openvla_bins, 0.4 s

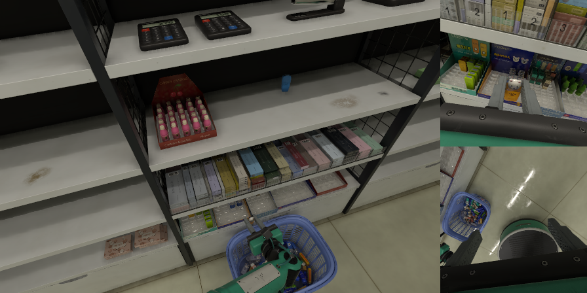R 692 35 452, 7 72 69, 88 29 -39, 110. L 115 274 804, -37 -39 84, 92 -31 25, 24. Camera 1234, -7 -72 -69

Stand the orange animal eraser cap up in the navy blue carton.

128 128 128 128 128 128 255 95 151 188 107 152 136 44
